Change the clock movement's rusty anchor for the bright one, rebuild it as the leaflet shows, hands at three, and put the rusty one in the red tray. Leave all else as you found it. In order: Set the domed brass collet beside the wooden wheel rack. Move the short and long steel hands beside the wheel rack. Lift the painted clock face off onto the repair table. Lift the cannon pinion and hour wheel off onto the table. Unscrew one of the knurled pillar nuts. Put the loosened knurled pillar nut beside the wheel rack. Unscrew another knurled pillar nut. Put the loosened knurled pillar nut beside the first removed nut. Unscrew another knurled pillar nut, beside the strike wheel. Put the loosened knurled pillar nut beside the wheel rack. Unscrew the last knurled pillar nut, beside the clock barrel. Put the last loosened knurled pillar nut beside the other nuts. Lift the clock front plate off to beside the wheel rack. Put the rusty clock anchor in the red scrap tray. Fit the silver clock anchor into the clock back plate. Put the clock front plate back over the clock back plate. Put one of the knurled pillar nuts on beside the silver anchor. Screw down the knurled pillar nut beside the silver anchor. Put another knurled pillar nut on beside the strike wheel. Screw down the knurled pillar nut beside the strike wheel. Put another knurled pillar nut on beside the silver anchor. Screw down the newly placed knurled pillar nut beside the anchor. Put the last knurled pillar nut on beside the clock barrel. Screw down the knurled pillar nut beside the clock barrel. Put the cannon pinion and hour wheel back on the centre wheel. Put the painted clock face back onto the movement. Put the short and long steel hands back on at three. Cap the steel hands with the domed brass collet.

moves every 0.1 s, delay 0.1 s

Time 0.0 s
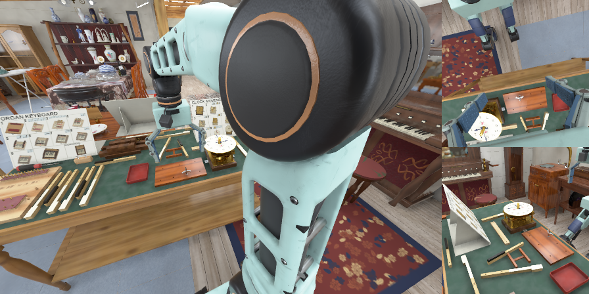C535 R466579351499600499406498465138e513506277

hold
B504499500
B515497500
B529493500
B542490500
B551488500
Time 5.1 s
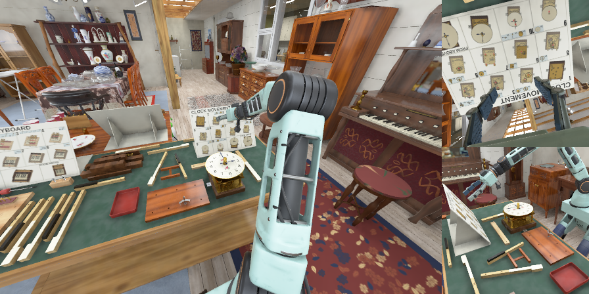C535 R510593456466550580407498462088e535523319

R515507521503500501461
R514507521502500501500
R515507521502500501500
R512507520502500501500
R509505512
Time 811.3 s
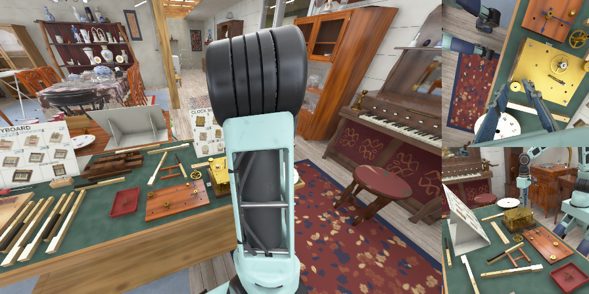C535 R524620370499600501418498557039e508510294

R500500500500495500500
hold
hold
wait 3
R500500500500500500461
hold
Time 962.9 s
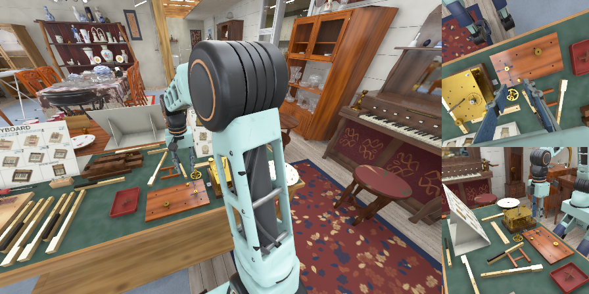C535 R461611366499600500403499476042e503512296

R473515472500496500500
R474516474500496500500
R475520475499496501500
R477523477499496501500
R483526484500497500500
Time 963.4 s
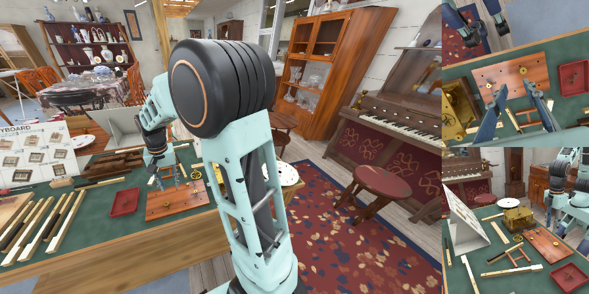C535 R446621351498600500405498469042e499512294

R490528492500497500500
R496525498
R499519500
R500512499
R500507499
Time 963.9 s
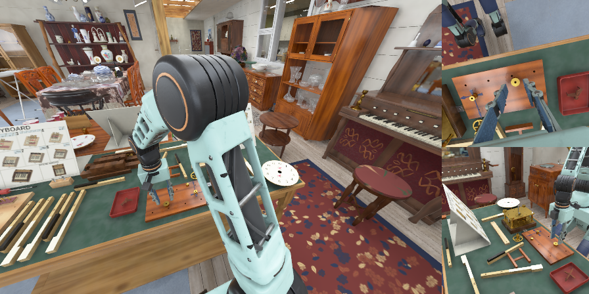C535 R441633347499600499406499465042e493515298

R500503500
hold
hold
R500500500
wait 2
R500503500
R500506500
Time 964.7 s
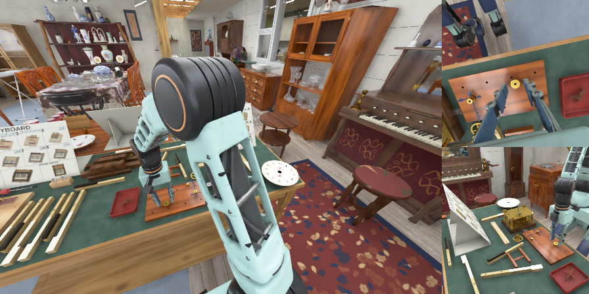C535 R441636346498600499406498465042e493515298

R500508500
R500507499
R500507499
R500506500
R500504500
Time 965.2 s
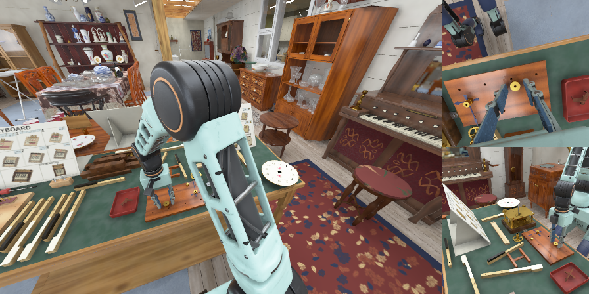C535 R441640346498600499406498465042e491517300

hold
hold
hold
R500500500500500500472
hold
hold
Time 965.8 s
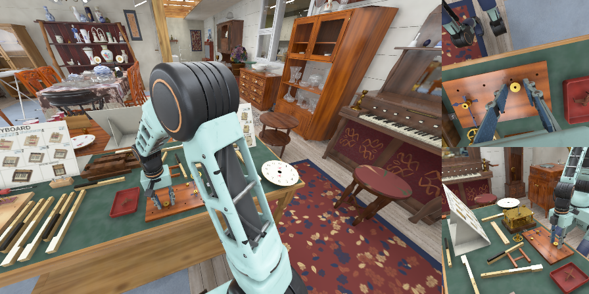C535 R441641346498600499406498465038e491517300

hold
hold
hold
hold
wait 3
R501494500
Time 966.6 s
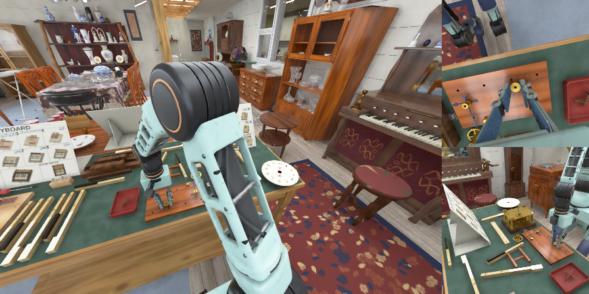C535 R441641346498600499406498465025e491517300

R501488500
R500482500
R500477500
R503472501
R507468502
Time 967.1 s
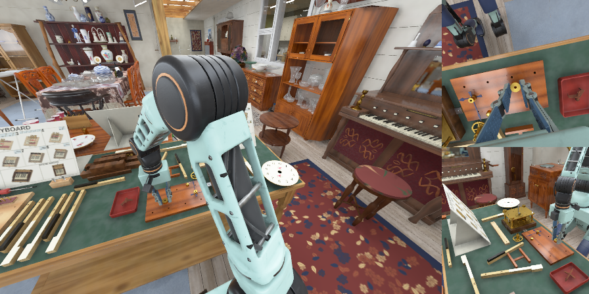C535 R441633346498600499406498465025e494515297

R515467504
R524469506
R531474509
R535477510
R536480510
